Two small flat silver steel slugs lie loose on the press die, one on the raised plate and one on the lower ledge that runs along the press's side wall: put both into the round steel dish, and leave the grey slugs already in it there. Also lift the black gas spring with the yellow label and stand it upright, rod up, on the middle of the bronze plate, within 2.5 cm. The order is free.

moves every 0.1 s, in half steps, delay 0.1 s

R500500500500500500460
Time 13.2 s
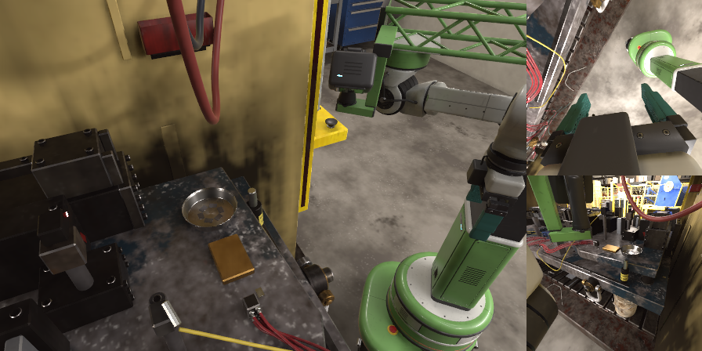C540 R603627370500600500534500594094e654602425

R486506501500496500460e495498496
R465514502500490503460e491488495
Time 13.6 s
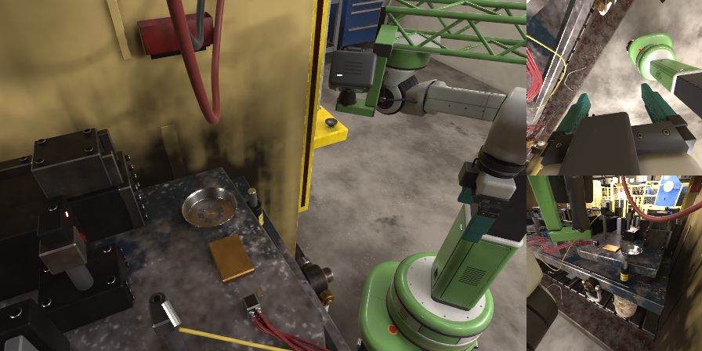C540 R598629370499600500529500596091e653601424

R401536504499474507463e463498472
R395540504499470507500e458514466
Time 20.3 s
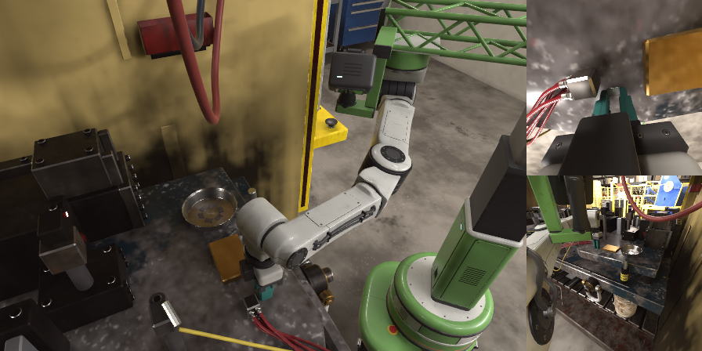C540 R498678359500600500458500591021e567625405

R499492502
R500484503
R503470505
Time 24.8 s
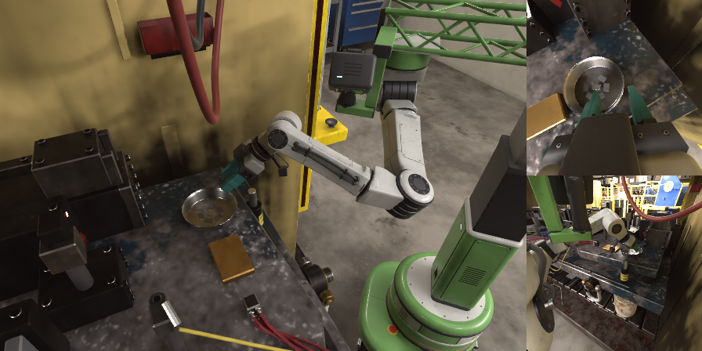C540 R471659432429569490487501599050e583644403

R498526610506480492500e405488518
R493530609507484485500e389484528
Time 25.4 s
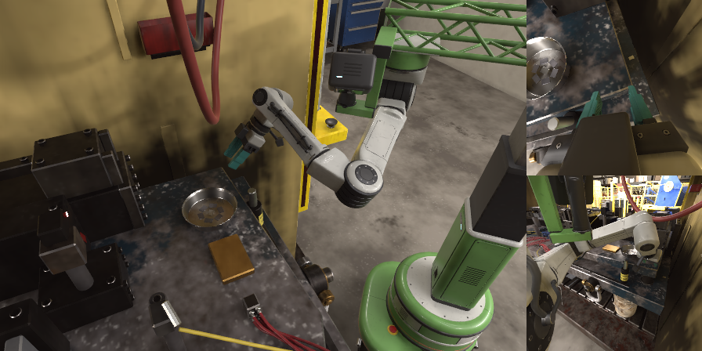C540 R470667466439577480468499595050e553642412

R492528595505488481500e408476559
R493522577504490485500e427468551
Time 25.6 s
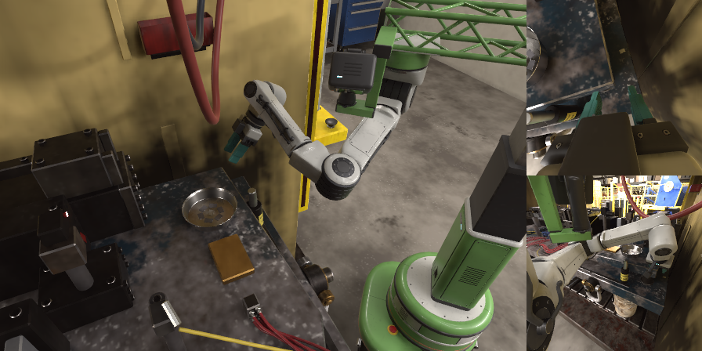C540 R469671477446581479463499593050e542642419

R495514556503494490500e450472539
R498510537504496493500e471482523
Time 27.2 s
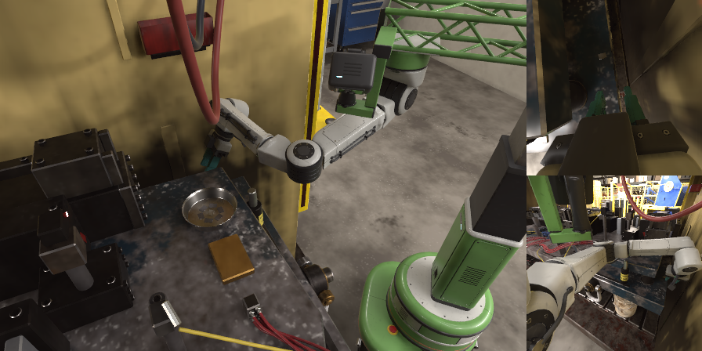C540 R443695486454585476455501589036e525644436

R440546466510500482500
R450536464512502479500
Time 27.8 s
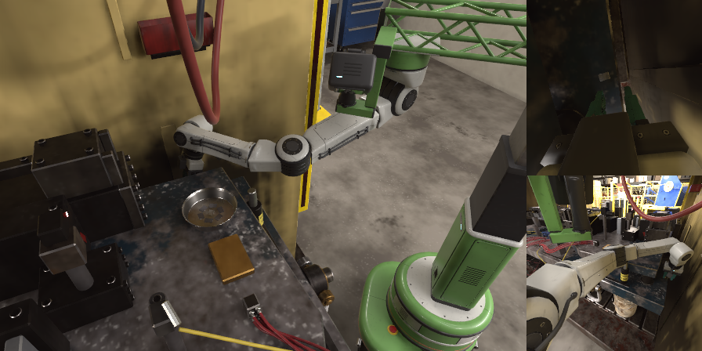C540 R428707475475596487456501590036e518647447

R475516474510502482500
R481512479507500485500
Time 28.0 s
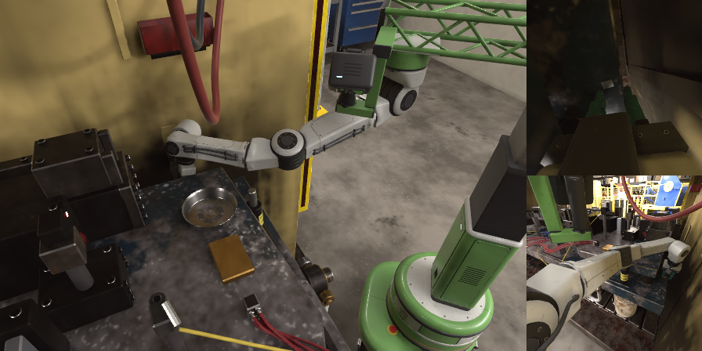C540 R425709472483598491456500590036e515646452

R486506486505500491500
R495502493503500497500
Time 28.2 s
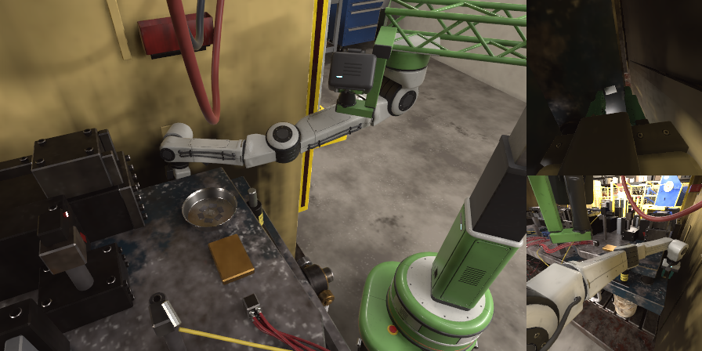C540 R423710470488599494456500590036e511645458

hold
R501500498
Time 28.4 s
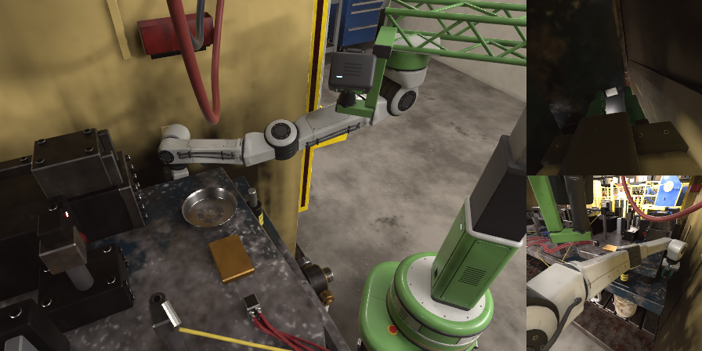C540 R422710470489599495457500590036e510644460

hold
R500500500
R498502499
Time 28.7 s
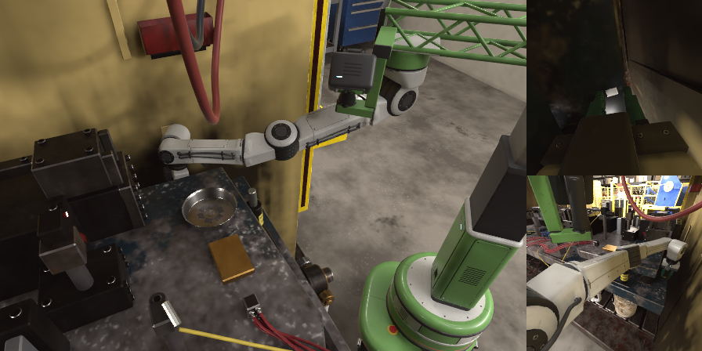C540 R422710470489599495457500590036e510644460

R497506497500496500500
R498508496500494500500
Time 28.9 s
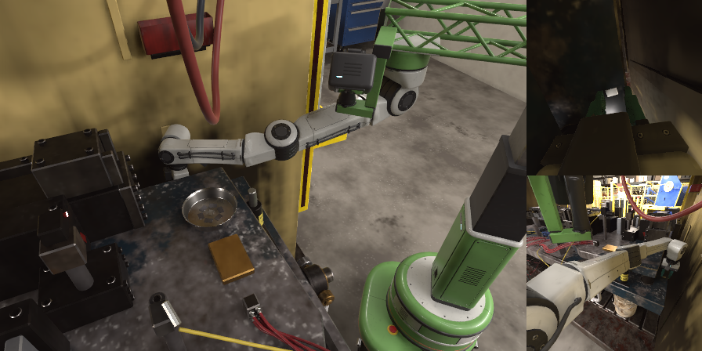C540 R422710469489599494457500590036e510644460

R499510494500494500500
R497510495500496500500
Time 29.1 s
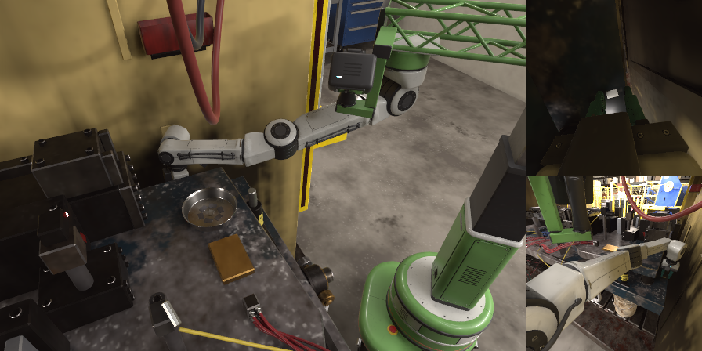C540 R422711469489599494455500589036e510644461

R494508498
R493508499
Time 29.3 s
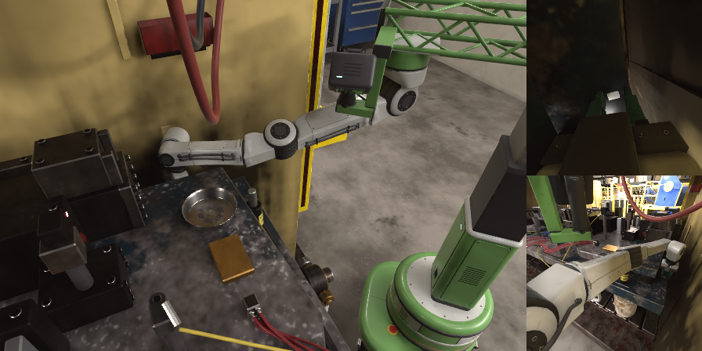C540 R422712468489599494453500588036e510644462

R494508498
R500500500
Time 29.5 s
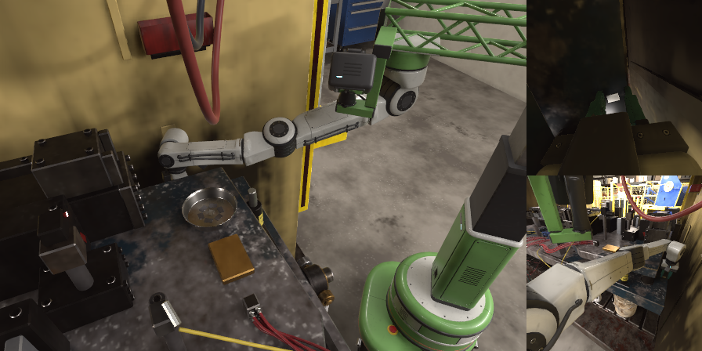C540 R421713468489599494453500588035e509644464

hold
hold
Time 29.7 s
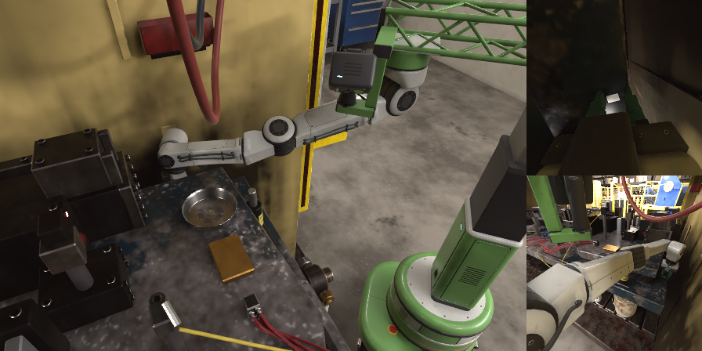C540 R421713468490599494453500588036e509644464

hold
hold
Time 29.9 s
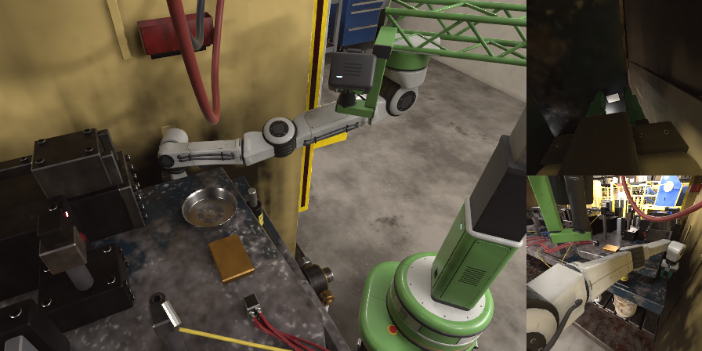C540 R421713468489599494453500588036e509644464

hold
R501500498500500500492
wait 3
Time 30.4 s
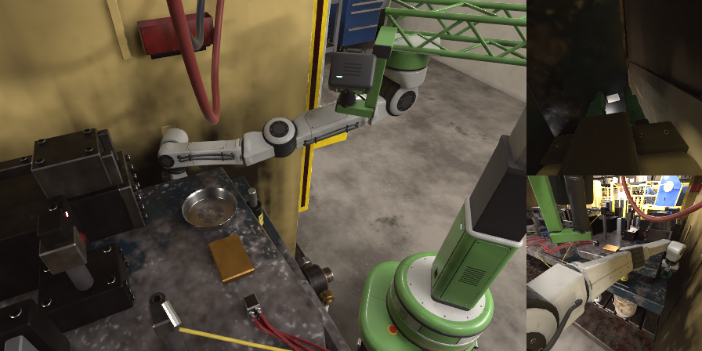C540 R421713468489599494453500588036e509644464

hold
hold
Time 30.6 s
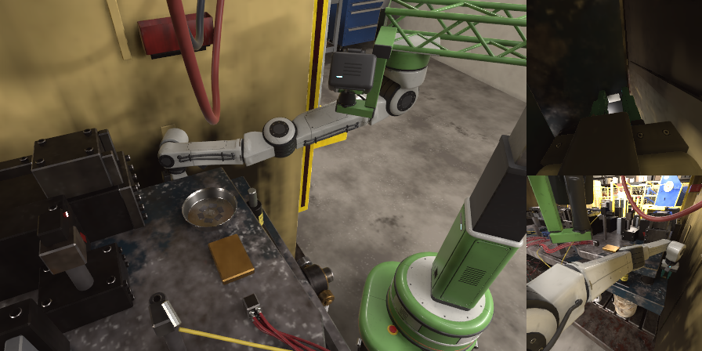C540 R421713468489599494453500588028e509644464

R500500500500500500472
hold
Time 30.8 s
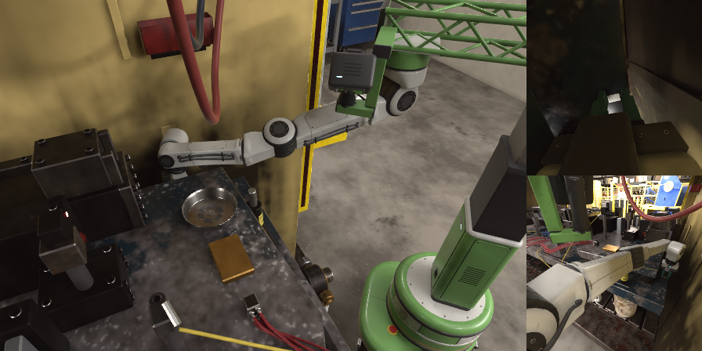C540 R421713468489599494453500588023e509644464

hold
hold
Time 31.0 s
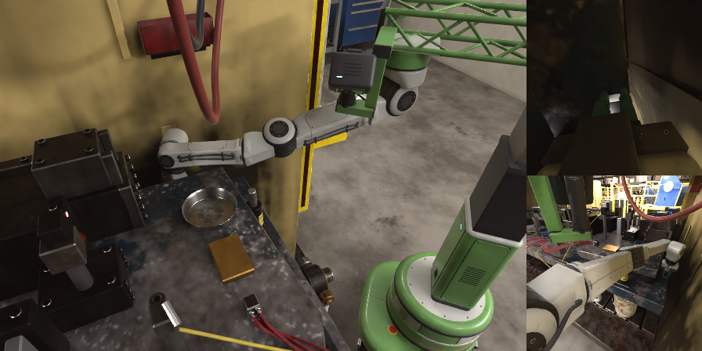C540 R421713468489599494453500588021e509644464

hold
R502494501
R502484501
R509468505
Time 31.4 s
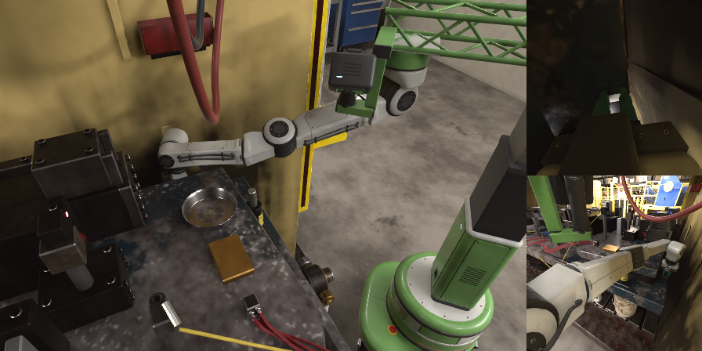C540 R421713468489599494453500588021e509644463

R517460511
R520464514
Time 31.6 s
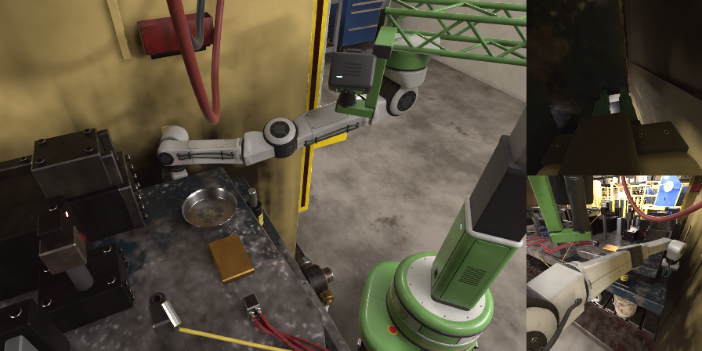C540 R422710469489599494453500588021e510643461

R517472511
R511484506
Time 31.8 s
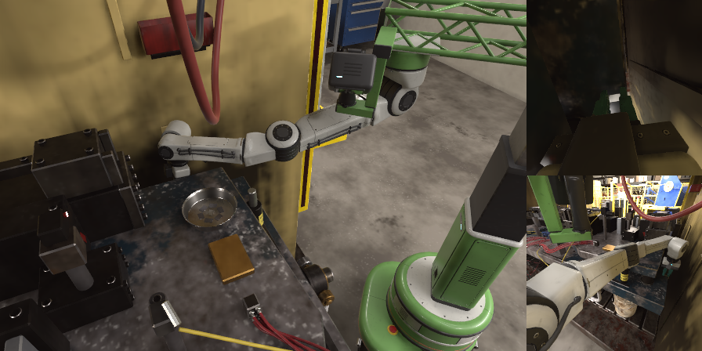C540 R424706470489599494453500588021e511643457

hold
hold
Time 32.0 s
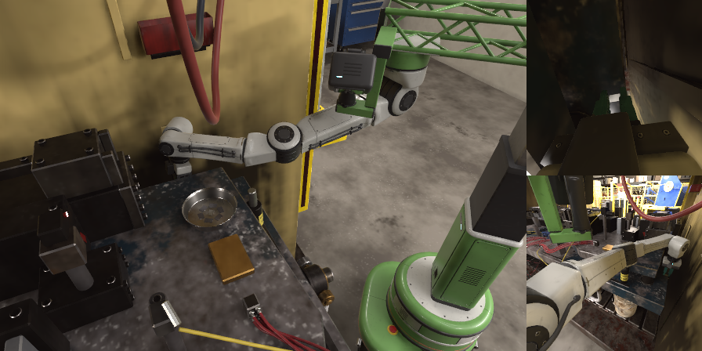C540 R425704471489599494453500588021e512643456

hold
R507494504496500507500
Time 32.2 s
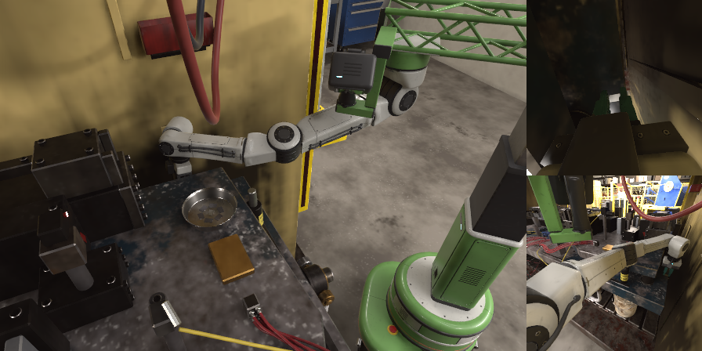C540 R425704471489599494453500588021e512643456

R514486509490500515500
R524480512487502523500
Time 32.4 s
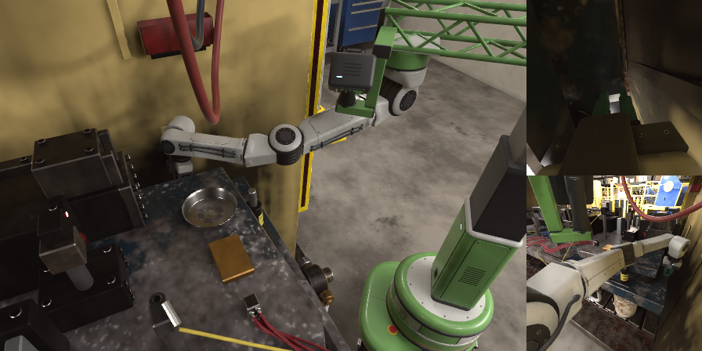C540 R426703471486599492453500588021e513644454

R529474519484502528500
R536468519485502531500e540502439
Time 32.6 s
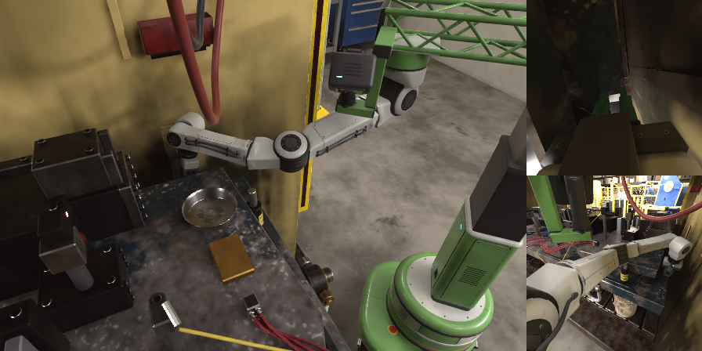C540 R428701473477596487454501589021e516645448

R541460523483502533500
R549448522483502533500
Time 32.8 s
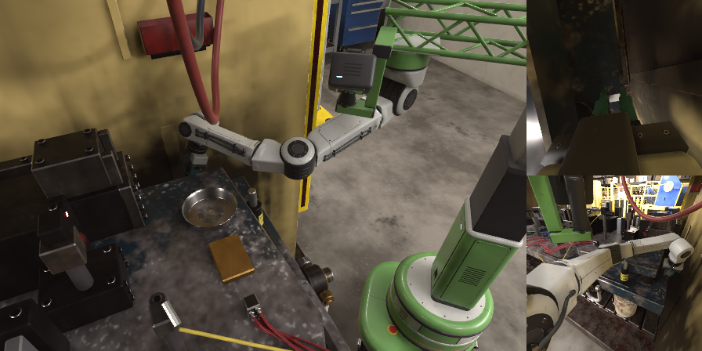C540 R432697475465592482454500589021e521646442

R555438525483500533500
R562426523483500533500
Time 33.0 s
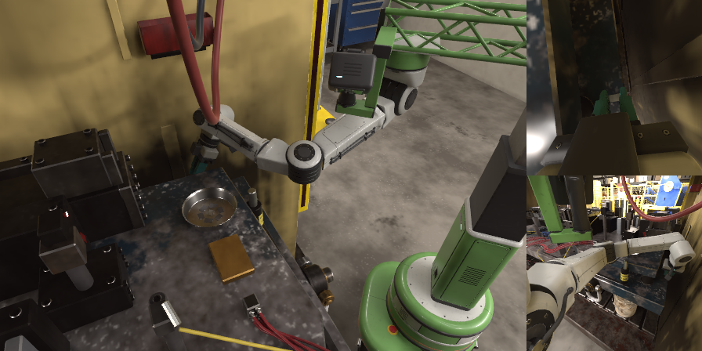C540 R437692477454586477454500589021e525645436

R566420521482500532500e520468470
R569414508483502530500e524458465
